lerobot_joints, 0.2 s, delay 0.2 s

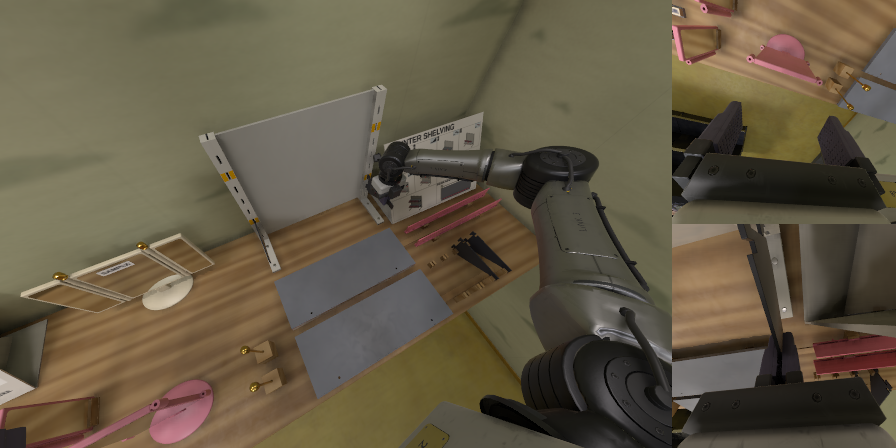R joints 77 64 -97 89 -96 71 -145, 516 -448 132, 0 0 -100, -14 -99 0, 3. L joints -12 121 20 131 117 -76 46, 351 341 409, 0 0 -100, 0 -100 0, 94. Torso joints 381. Head -35 58. Camera 216 -39 736, 43 -30 -85, -57 -82 0
{"right_j1.pos": 77.1, "right_j2.pos": 63.9, "right_j3.pos": -97.0, "right_j4.pos": 89.1, "right_j5.pos": -95.8, "right_j6.pos": 71.3, "right_j7.pos": -145.5, "right_grip.pos": 3, "left_j1.pos": -11.7, "left_j2.pos": 120.6, "left_j3.pos": 20.5, "left_j4.pos": 130.8, "left_j5.pos": 117.4, "left_j6.pos": -75.7, "left_j7.pos": 46.0, "left_grip.pos": 100, "t1.pos": 380.9, "pan.pos": -34.9, "tilt.pos": 58.0}

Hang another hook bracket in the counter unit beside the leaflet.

{"right_j1.pos": 77.2, "right_j2.pos": 63.5, "right_j3.pos": -96.9, "right_j4.pos": 88.3, "right_j5.pos": -95.6, "right_j6.pos": 71.4, "right_j7.pos": -145.9, "right_grip.pos": 0, "left_j1.pos": -11.7, "left_j2.pos": 120.6, "left_j3.pos": 20.5, "left_j4.pos": 130.8, "left_j5.pos": 117.4, "left_j6.pos": -75.7, "left_j7.pos": 46.0, "left_grip.pos": 100, "t1.pos": 381.0, "pan.pos": -34.8, "tilt.pos": 58.0}
